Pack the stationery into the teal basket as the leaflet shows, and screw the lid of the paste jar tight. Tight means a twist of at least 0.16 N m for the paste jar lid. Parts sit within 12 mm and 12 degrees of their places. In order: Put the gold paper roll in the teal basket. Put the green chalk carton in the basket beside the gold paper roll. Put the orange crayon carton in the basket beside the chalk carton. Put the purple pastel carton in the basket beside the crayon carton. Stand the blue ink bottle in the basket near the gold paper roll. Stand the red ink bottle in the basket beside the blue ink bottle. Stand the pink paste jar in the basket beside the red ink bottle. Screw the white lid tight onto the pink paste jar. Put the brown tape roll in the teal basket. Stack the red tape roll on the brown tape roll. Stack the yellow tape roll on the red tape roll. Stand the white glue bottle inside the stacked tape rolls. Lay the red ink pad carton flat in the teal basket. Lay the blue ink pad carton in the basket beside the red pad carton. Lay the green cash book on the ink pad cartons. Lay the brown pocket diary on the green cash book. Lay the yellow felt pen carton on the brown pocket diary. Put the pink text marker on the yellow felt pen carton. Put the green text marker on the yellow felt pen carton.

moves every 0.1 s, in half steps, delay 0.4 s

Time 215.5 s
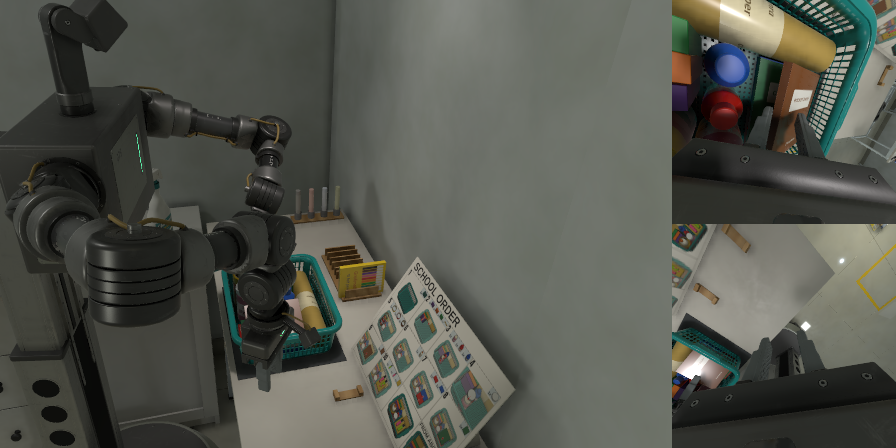C531 R474685425500600500467500406036e442594377 L465725522526588461525455414032e455644609

hold
hold
L498498501
L497494504
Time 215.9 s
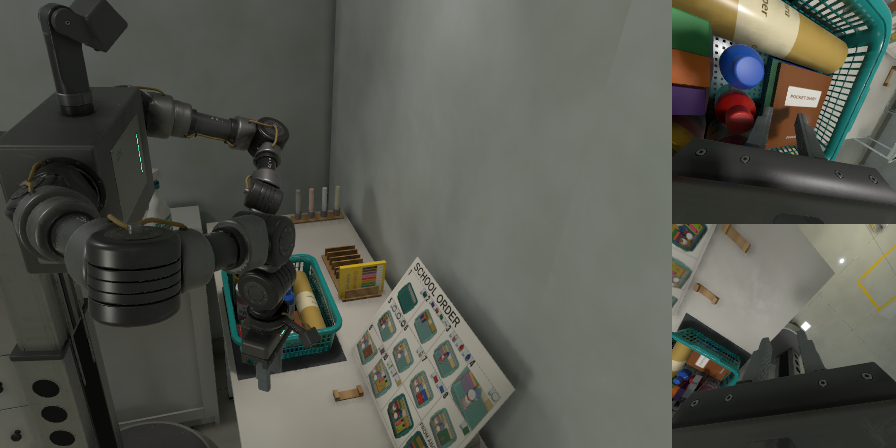C531 R474685425500600500467500406036e442594377 L464727525526588461525455414032e453646612

L497486508
L497476513
L496464518e505464515
L497452524
L506440529503502501500
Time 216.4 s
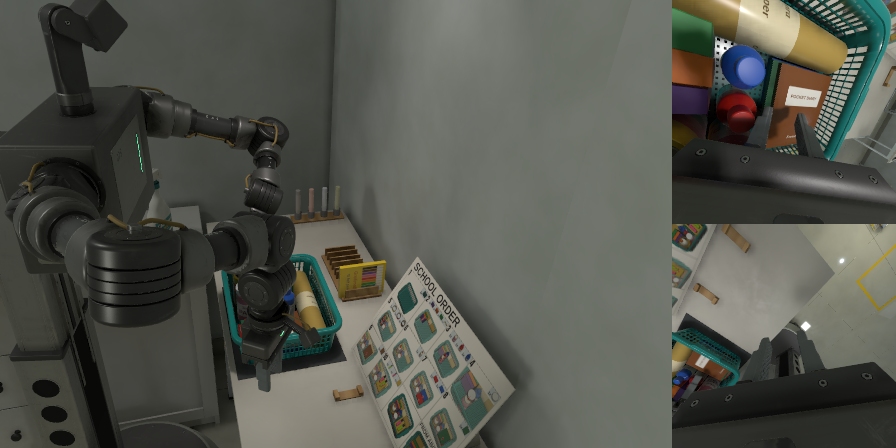C531 R474685425500600500467500406036e442594377 L464727525526588461525455414032e453646612

L523436533506502504500
L560456543513500504500
L593482556521500505500
L609498561523500506500
